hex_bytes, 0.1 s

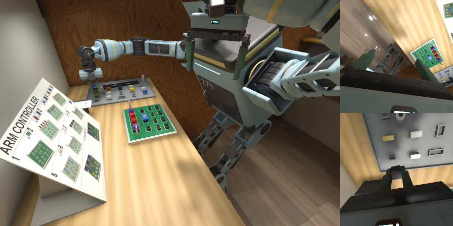R -429 408 875, 0 100 0, 91 0 42, 25. L 105 133 405, 0 100 0, -85 0 53, 110. Base. Camera 1293, 0 54 84, 100 0 0

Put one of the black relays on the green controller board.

6EB8607F07F980370ADC2800800800800800800000800800800
